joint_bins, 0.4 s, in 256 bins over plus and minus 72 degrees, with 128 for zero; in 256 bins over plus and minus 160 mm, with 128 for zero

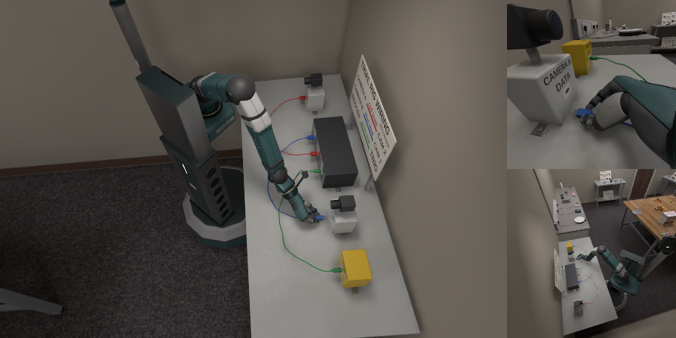R joints 99 50 105 -31 60, -4 -655 874, 44 -56 -70, -79 -61 0, 4, tips 15 33 124, 16 60 126, 7 45 63. Torso joints 644. Base. Camera -499 -853 2024, 37 40 -84, 66 -75 -6

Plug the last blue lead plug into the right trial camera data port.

133 116 133 138 126 0 130 137 123 130 120 122 128 128 128 128 128 128 128
